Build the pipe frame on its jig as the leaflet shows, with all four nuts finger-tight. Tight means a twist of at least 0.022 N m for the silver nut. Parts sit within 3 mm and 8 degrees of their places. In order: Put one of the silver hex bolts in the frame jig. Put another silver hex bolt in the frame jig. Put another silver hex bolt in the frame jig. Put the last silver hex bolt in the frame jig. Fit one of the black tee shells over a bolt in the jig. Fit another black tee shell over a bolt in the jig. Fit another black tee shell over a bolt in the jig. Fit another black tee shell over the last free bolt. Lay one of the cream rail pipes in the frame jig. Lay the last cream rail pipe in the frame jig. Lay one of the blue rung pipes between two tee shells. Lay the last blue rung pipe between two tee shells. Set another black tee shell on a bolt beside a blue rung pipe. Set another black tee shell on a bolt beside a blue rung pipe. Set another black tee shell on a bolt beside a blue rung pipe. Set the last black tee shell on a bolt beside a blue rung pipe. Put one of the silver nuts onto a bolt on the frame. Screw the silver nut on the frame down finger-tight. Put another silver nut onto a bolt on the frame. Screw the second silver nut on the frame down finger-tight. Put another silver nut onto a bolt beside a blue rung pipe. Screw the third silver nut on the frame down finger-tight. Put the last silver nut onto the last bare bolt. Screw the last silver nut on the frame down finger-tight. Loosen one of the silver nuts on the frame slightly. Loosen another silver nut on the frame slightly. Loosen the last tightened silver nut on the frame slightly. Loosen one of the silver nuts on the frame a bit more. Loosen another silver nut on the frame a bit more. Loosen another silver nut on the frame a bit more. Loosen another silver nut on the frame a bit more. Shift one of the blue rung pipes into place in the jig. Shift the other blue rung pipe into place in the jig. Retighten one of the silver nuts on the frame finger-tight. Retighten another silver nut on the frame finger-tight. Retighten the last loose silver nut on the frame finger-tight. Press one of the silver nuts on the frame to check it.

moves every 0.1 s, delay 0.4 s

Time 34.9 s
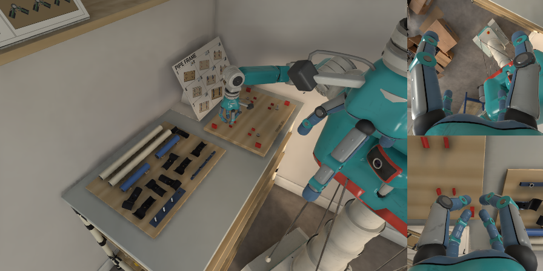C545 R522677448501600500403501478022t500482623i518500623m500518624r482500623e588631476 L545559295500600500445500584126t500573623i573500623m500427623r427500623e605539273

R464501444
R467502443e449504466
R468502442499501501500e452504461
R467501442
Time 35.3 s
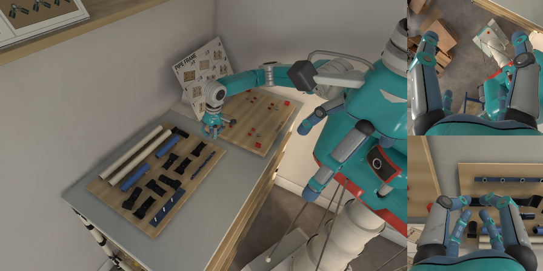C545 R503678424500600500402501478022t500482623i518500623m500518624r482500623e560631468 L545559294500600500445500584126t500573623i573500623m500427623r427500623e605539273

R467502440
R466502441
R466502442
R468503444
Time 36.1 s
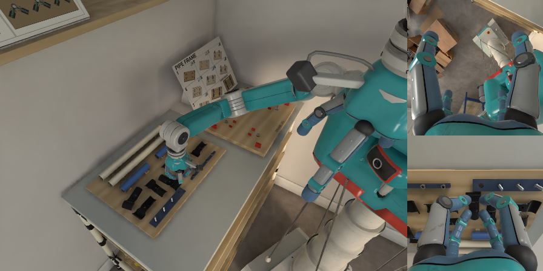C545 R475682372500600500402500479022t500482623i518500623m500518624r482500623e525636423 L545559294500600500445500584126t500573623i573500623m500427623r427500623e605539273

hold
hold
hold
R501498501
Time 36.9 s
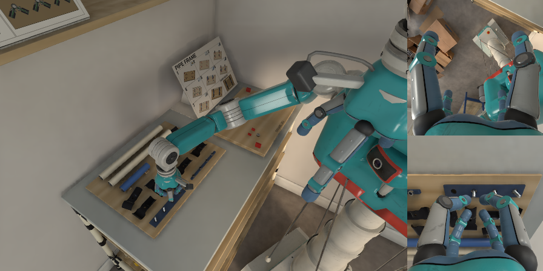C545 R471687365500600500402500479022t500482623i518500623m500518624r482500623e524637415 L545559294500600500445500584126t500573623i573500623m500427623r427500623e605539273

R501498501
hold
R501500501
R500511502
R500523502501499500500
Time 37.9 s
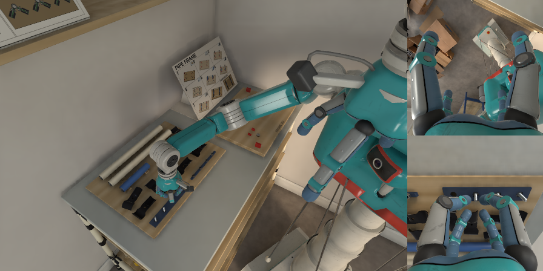C545 R471694366500600500402500478022t500482623i518500623m500518624r482500623e525640414 L545559294500600500445500584126t500573623i573500623m500427623r427500623e605539273

hold
hold
hold
R500498500
hold
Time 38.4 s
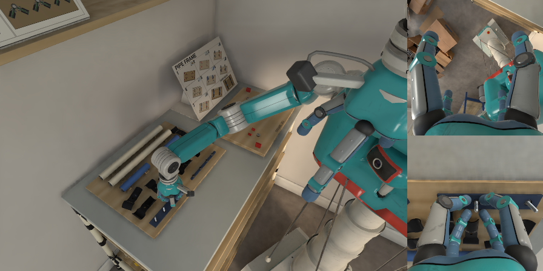C545 R471698366500600500402500478022t500482623i518500623m500518624r482500623e526640413 L545559294500600500445500584126t500573623i573500623m500427623r427500623e605539273

R500498500
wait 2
Rt500506500i495500500m500494500r505500500
hold
Rt500506500i494500500m500494500r505500500
Rt500506500i494500500m500493500r506500500
Rt500506500i494500500m500494500r506500500
Rt500506499i494500499m500493499r506500499
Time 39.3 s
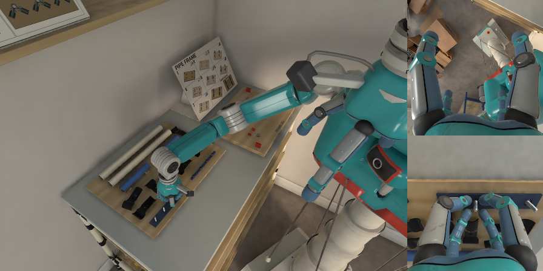C545 R471698365500600500402500478015t500486624i515500624m500515624r485500623e525640413 L545559294500600500445500584126t500573623i573500623m500427623r427500623e605539273

Rt500506499i494500499m500493499r506500499
Rt500501499m500498498r506500499
Rt500503498i495500497m500493496r504500498
Rt500507496i491500494m500488493r508500495
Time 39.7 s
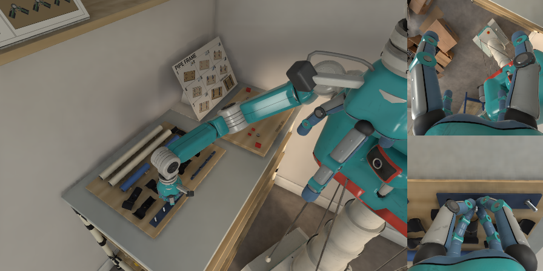C545 R471698365500600500402500478003t500492624i509500624m500509624r491500624e525640413 L545559294500600500445500584126t500573623i573500623m500427623r427500623e605539273

Rm500489494
hold
R501494500
R501487500i492500496
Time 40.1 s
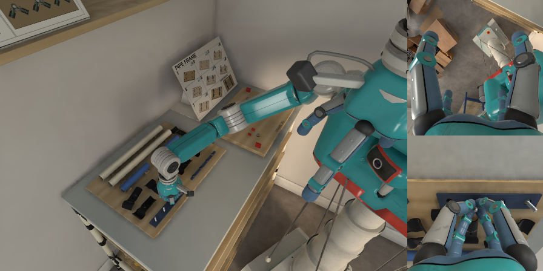C545 R471698365500600500402500478001t500493623i508500623m500508624r493500623e525640413 L545559294500600500445500584126t500573623i573500623m500427623r427500623e605539273

R501476501
R502464501
R506464505
R512475511
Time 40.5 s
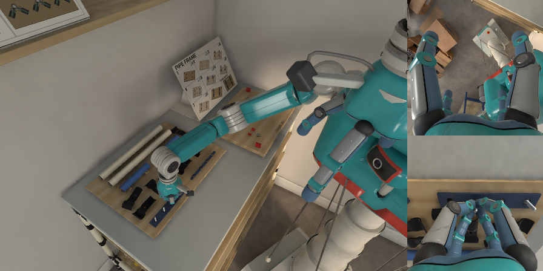C545 R471696365500600500402500478001t500493623i508500623m500508624r493500623e525640413 L545559294500600500445500584126t500573623i573500623m500427623r427500623e605539273

R513488511
R507494506
hold
hold
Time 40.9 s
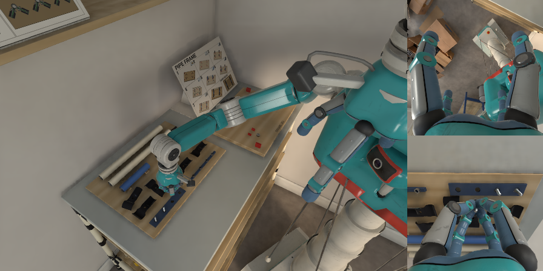C545 R473683368500600501402500478001t500493623i508500623m500508624r493500623e524637419 L545559294500600500445500584126t500573623i573500623m500427623r427500623e605539273

hold
hold
R510497509
R522496520
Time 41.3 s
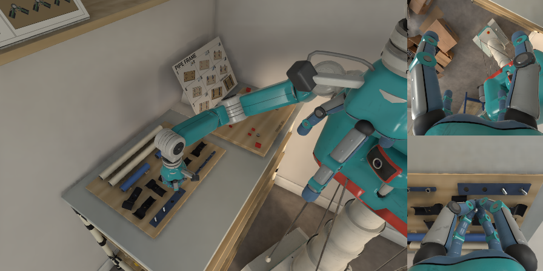C545 R475682369500600500402500478001t500493623i508500623m500508624r493500623e525637421 L545559294500600500445500584126t500573623i573500623m500427623r427500623e605539273

R533494532e519500543
R542492539e523490555
R547491542e529487557
R549491544
R548492544
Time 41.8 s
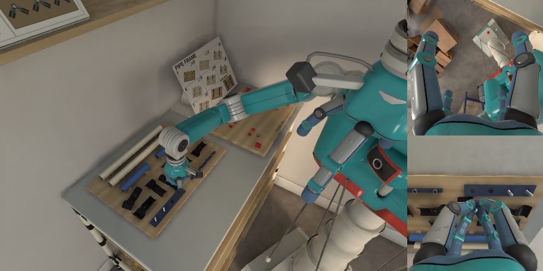C545 R481682375500600500402500478001t500493623i508500623m500508624r493500623e530638432 L545559294500600500445500584126t500573623i573500623m500427623r427500623e605539273

R548494543
R548496543
R547498543e553481539
R547500544500500499500t500506497i493500497m501491496r506500497e560483534
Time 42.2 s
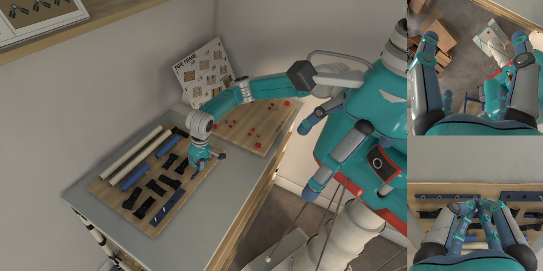C545 R501678395499600500402499478001t500493623i508500623m500508624r493500623e544632457 L545559294501600500445500584126t500573623i573500623m500427623r427500623e605539273

R548501545t500506496i492500496m501490495r507500496e567483529
R549502545i493500497m501491496r506500497e575489520
R549503545i492500496m501490495r507500496e579489512
R548504544t500507497m501490495e580487504
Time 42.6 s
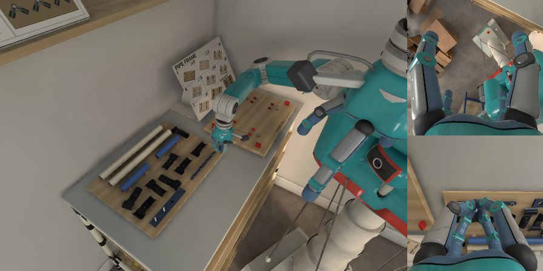C545 R521677414499600500402499478001t500493623i508500623m500508624r493500623e568623475 L545559294500600500445500584126t500573623i573500623m500427623r427500623e605539273

R547505543t500506497i493500496m501491495r506500496e582499489
R546506542m501491495r506500497e584514473
R542508538m501490494r507500496e573521463
R528514525t500507496i492500496m501490494e545522467
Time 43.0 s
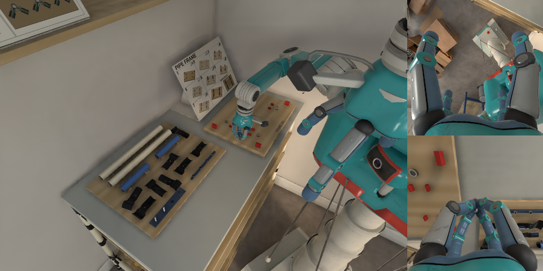C545 R540679432500600500402500478001t500493623i508500623m500508624r493500623e593619481 L545559295500600500445500584126t500573623i573500623m500427623r427500623e605539273

R513518511m501490495e520521477
R504512503m501490495e507513489
Rm501490494
R500499500m501489494
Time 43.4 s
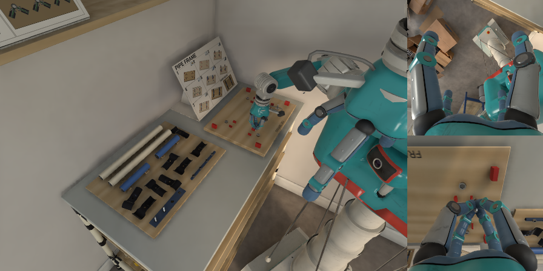C545 R561683452500600500402500478001t500494623i508500623m500508624r493500623e632625468 L545558295500600500445500584126t500573623i573500623m500427623r427500623e605539273

Rm501489494
Rm501489494
Rm501489494
Rm501489494
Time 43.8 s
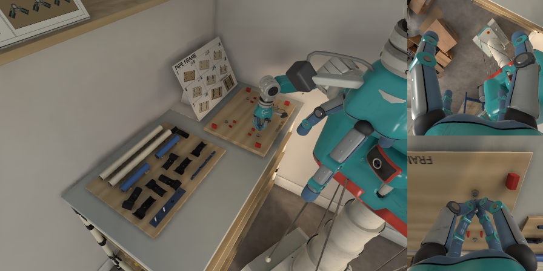C545 R563687453500600500402500478001t500494623i508500623m500508624r493500623e634628465 L545559294500600500445500584126t500573623i573500623m500427623r427500623e605539273

R500499500m501489494
Rm501489494
Rm501489494
Rm501489494
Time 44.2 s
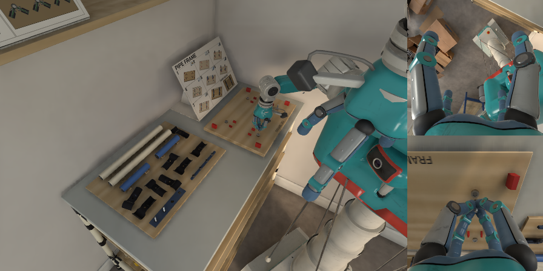C545 R562687453500600500402500478001t500494623i508500623m500508624r493500623e634628465 L545559294500600500445500584126t500573623i573500623m500427623r427500623e605539273

Rm501489494
R500503500m501489494e501506496
R500512501m501489494e502517488
R501516501m501489494e503519486
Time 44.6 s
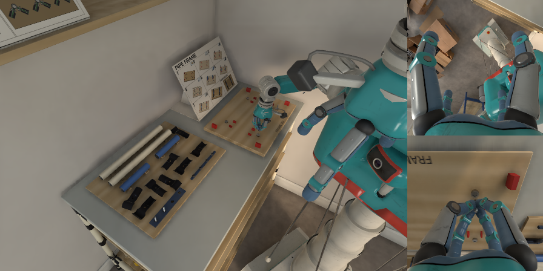C545 R562688453500600500402500478001t500494623i508500623m500508624r493500623e633628465 L545559294500600500445500584126t500573623i573500623m500427623r427500623e605539273

R501513500i491500495m501489494
R500507500m501489494
Rm501489494
R500499500m501489495
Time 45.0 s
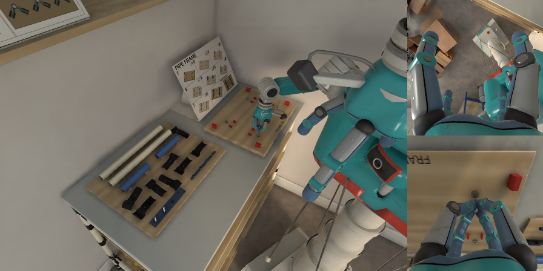C545 R562691453500600500402500478001t500494623i508500623m500508624r493500623e634634461 L545559294500600500445500584126t500573623i573500623m500427623r427500623e605539273

Rm501489495
Rm501489494
Rt500503498i496500498m501494497r504500498
Rt500501500i499500500m500500499r501500500
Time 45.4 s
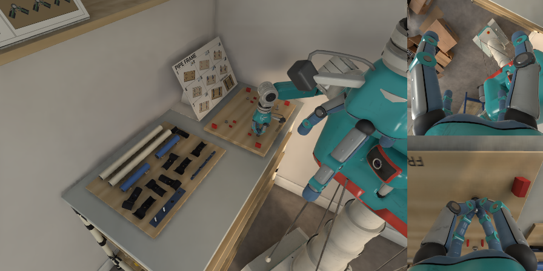C545 R562694453500600500402500478001t500494623i508500623m500508624r493500623e634635461 L545558294500600500445500584126t500573623i573500623m500427623r427500623e605539273

Rt500499500i502500500m500502500r498500500
Rt500497500i503500500m500503500r497500500
Rt500496499i504500499m500503499r496500499
Rm500503500
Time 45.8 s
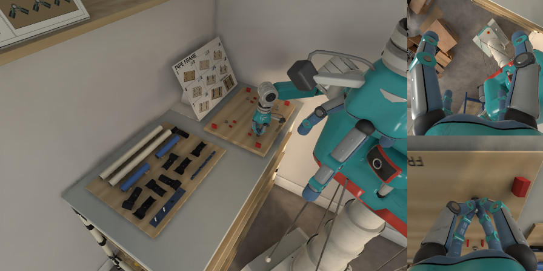C545 R562694453500600500402500478001t500493623i508500623m500508624r493500623e634635461 L545559295500600500445500584126t500573623i573500623m500427623r427500623e605539273

Rt500497500i502500500m500503500r498500500
Rm500501500
hold
hold
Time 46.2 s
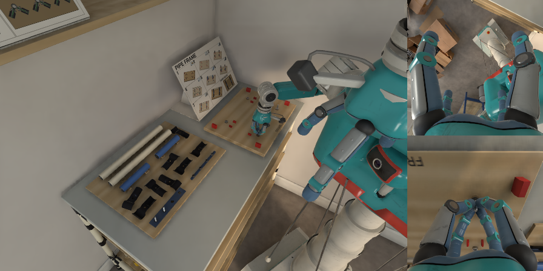C545 R562694453500600500402500478008t500490623i511500623m500511624r490500623e634635461 L545559294500600500445500584126t500573623i573500623m500427623r427500623e605539273

Rt500494500i505500500m500505499r494500500
hold
Ri505500500
hold
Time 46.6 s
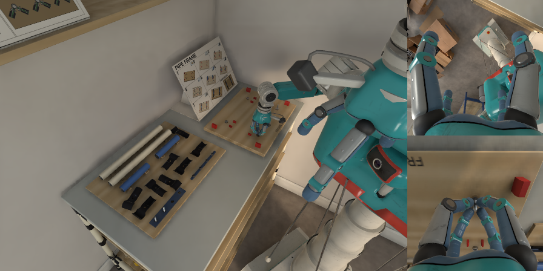C545 R562694453500600500402500478012t500488623i513500623m500513624r488500623e634635461 L545559294500600500445500584126t500573623i573500623m500427623r427500623e605539273

R500492500
R500481500
R495472495
R484468486
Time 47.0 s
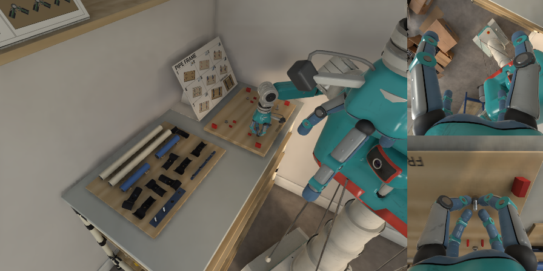C545 R562694453500600500402500478021t500482623i517500623m500517623r483500623e634635461 L545559294500600500445500584126t500573623i573500623m500427623r427500623e605539273

R471474475
R459484464500501500500e442518516
R452490456e425507522
R450492455500501500500e415490525
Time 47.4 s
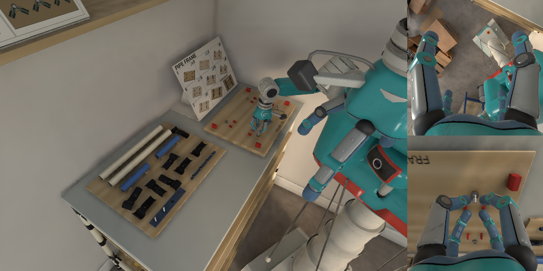C545 R561686452500600500402500478022t500482623i518500623m500518623r482500623e630633465 L545558294500600500445500584126t500573623i573500623m500427623r427500623e605539273

R451493455499502500500e411480519
R452494455499502500500e414482505
R453495455e421492489
R452495456499501500500e427495479
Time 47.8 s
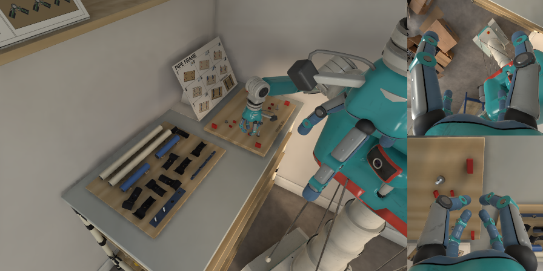C545 R542679435500600501402500479022t500482623i518500623m500518623r482500623e598635473 L545559294500600500445500584126t500573623i573500623m500427623r427500623e605539273

R451496456499502500500
R451498456
R451499455e447503459
R451500455499501501500e451501455
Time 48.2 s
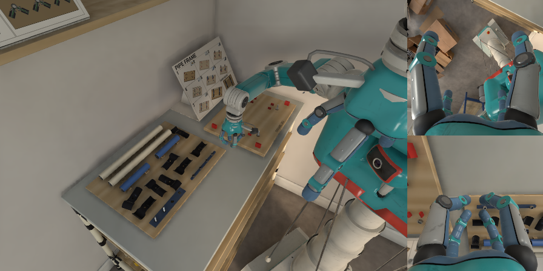C545 R521678414500600501402500481022t500482623i518500623m500518623r482500623e562630469 L545559294500600500445500584126t500573623i573500623m500427623r427500623e605539273

R451500455
R452502454499501501500
R453503455500501501500
R455503457
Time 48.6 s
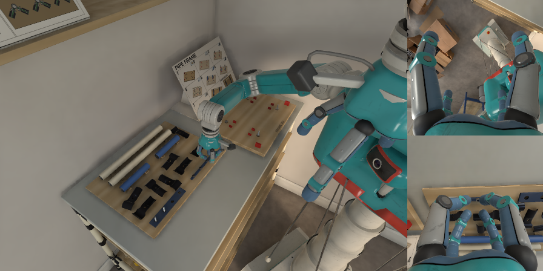C545 R500678394501600501401501483022t500482623i518500623m500518623r482500623e539632450 L545558294500600500445500584126t500573623i573500623m500427623r427500623e605539273

R461502464
R472501474499501501500
R484499485
R494498494
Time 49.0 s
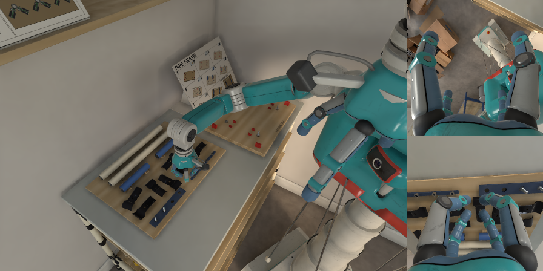C545 R479680374501600501401501485022t500482623i518500623m500518623r482500623e524634425 L545559294500600500445500584126t500573623i573500623m500427623r427500623e605539273

hold
hold
hold
hold
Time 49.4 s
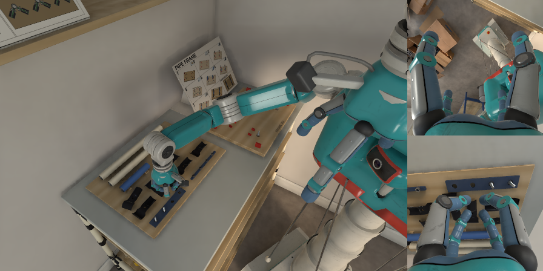C545 R468681364501600500401501486022t500482623i518500623m500518623r482500623e520632414 L545559294500600500445500584126t500573623i573500623m500427623r427500623e605539273

hold
R501498501
hold
hold
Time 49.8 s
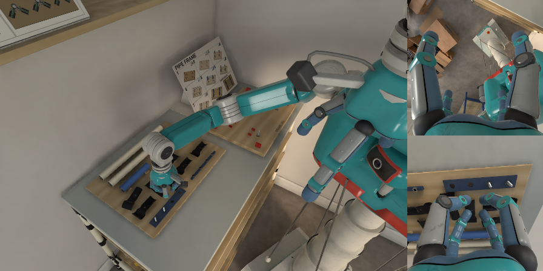C545 R468681364500600500401500486022t500482623i518500623m500518623r482500623e520632414 L545559294500600500445500584126t500573623i573500623m500427623r427500623e605539273

B501500501
B509500509
B520500522
B525501531
R498500497 B521500528
hold
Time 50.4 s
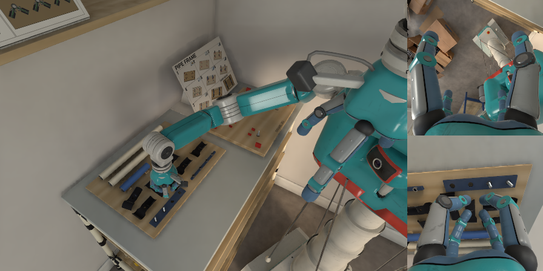C545 R468681364500600500401500486022t500482623i518500623m500518623r482500623e518632412 L545558294500600500445500584126t500573623i573500623m500427623r427500623e604539272

R504496505
hold
hold
hold
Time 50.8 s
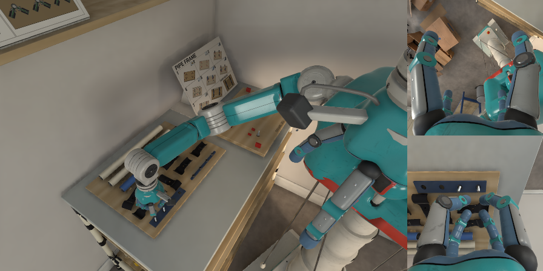C545 R458681345501600500402501478022t500482623i518500623m500518623r482500623e507632400 L539559281501600501439500579126t500573623i573500623m500427623r427500623e603539266

hold
hold
hold
hold
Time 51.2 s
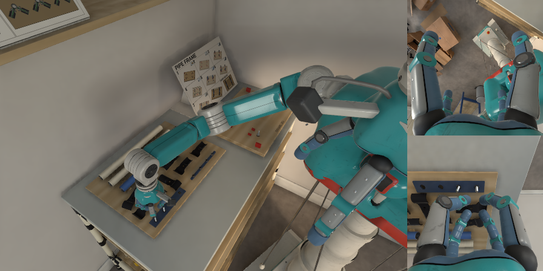C545 R459681346500600500402500478022t500482623i518500623m500518623r482500623e507632400 L541558283500600500439500579126t500573623i573500623m500427623r427500623e602539266

hold
R500506500 B500500500
R500512500
R500514499
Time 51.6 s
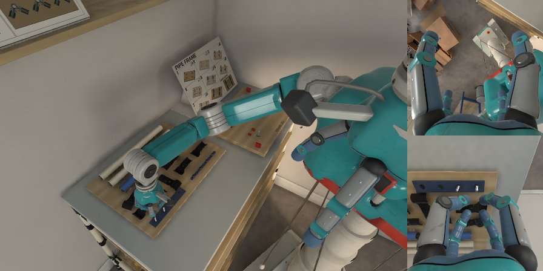C545 R459681347500600500402500479022t500482623i518500623m500518623r482500623e507632401 L541558283500600500439500579126t500573623i573500623m500427623r427500623e602539266

R499511498
R500506500
hold
hold
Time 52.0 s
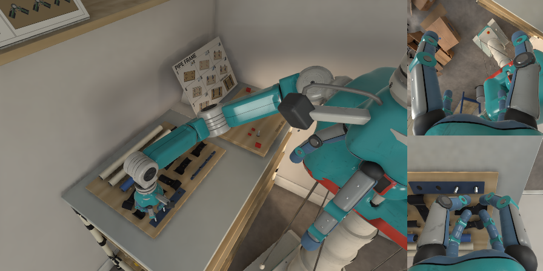C545 R459685347500600500402500479022t500482623i518500623m500518623r482500623e508633399 L541558283500600500439500579126t500573623i573500623m500427623r427500623e602539266

hold
R500498500 L501498501
hold
R501504500
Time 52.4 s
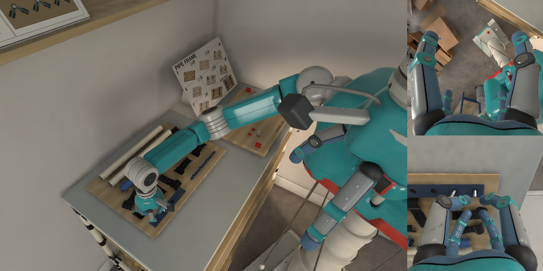C545 R458688346500600500402500479022t500482623i518500623m500518623r482500623e509634399 L540559283500600500439500579126t500573623i573500623m500427623r427500623e602539266

R502516500
R502523501500501500500
R501521501
R500513501
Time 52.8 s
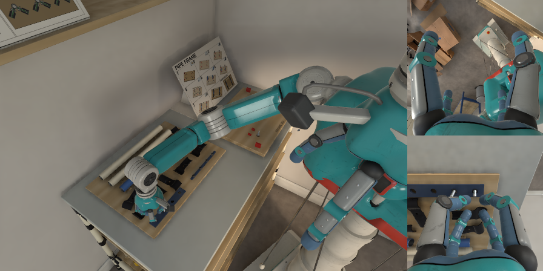C545 R458688346500600500402500479022t500482623i518500623m500518623r482500623e509634399 L540559283500600500439500579126t500573623i573500623m500427623r427500623e602539266

hold
hold
hold
hold
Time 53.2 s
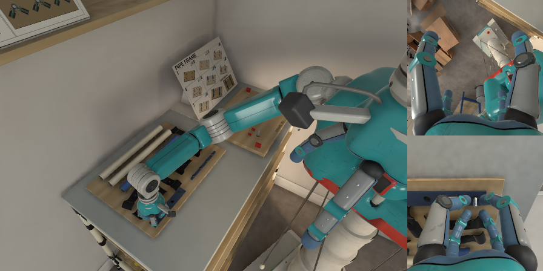C545 R459697346500600500402500480022t500482623i518500623m500518623r482500623e510637397 L540559283500600500439500579126t500573623i573500623m500427623r427500623e602539266

Rt500504500i496500500m500497500r503500500
Rt500505500i495500500m500496500r504500500
Rt500505500i495500500m500496500
Rt500505500i495500500m500496500r504500500
Rt500505500i495500500m500496500r504500500
Rt500505500i495500500m500495500r504500500
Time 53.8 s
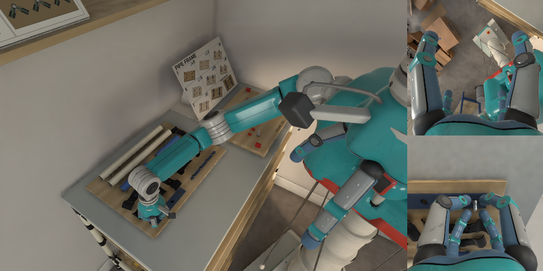C545 R459698346500600500402500480020t500484623i517500623m500517623r483500623e510637397 L541559283500600500439500579126t500573623i573500623m500427623r427500623e602539266

Rt500505500i494500500m500495500r505500500
Rt500505500i494500500m500495500r505500500
Rt500505500i494500500m500495500r505500500
Rt500500499i499500499m500500499r505500500
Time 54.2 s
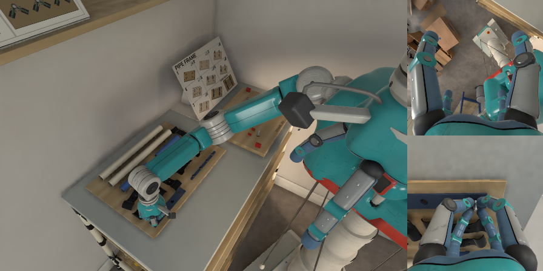C545 R459698346500600500402500480009t500490623i511500623m500512623r488500623e510637397 L540559283500600500439500579126t500573623i573500623m500427623r427500623e602539266

Rt500504498i494500497m500495497r504500498
Rt500507495i489500493m500489494r509500494
Rt500507497i490500495m500491496r507500495
Rt500505498i492500496m500493497r505500497
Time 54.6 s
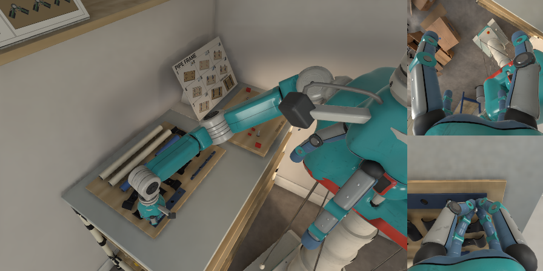C545 R459698346500600500402500480002t500494624i508500625m500509624r491500624e510637397 L541558283500600500439500579126t500573623i573500623m500427623r427500623e602539266

Rt500504498
hold
R501497500m500492496r506500497
R501492500
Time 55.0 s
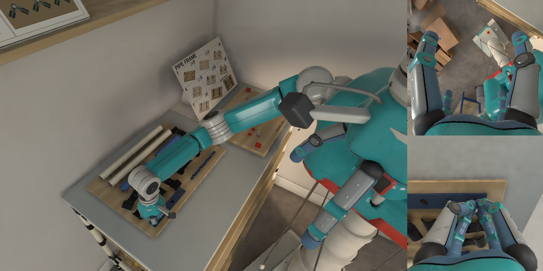C545 R458698346500600500402500480001t500494623i507500624m500509624r492500623e510637397 L541559283500600500439500579126t500573623i573500623m500427623r427500623e602539266

R500484501
R500471501
R502462503
R507469510
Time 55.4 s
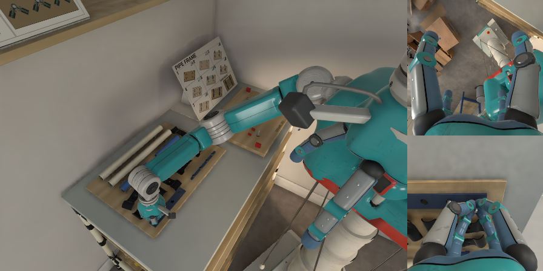C545 R459697346500600500402500480001t500494623i507500624m500509624r492500623e510637397 L540559283500600500439500579126t500573623i573500623m500427623r427500623e602539266

R510482516
R507492512 L501498501
hold
R501498500
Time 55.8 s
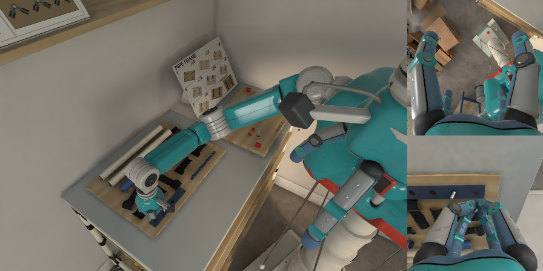C545 R459685347500600500402500480001t500494623i507500624m500509624r492500623e509634402 L540559283500600500439500579126t500573623i573500623m500427623r427500623e602539266

hold
R502498503
R507496513
R514495526
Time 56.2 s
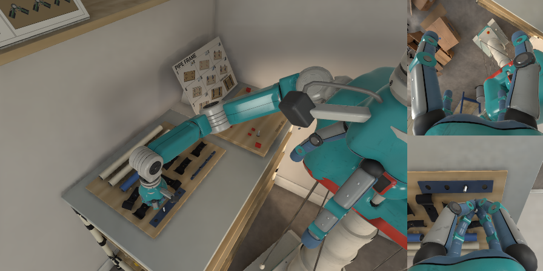C545 R461683351500600500402500480001t500494623i507500624m500509624r492500623e509634405 L541558283500600500439500579126t500573623i573500623m500427623r427500623e602539266

R523494541
R530492553
R533492558
R532492559t500505497i491501495m501491495r507501496
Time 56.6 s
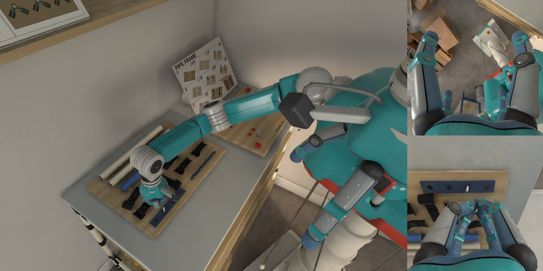C545 R463682355500600500402500480001t500494623i507500624m500509624r492500623e511634412 L540559283500600500439500579126t500573623i573500623m500427623r427500623e602539266

R532492559t500506497i490501495m501490495r508501496
R532493558i490501494
R532495558
R533496558t500505497i491501495m501491495r507501496
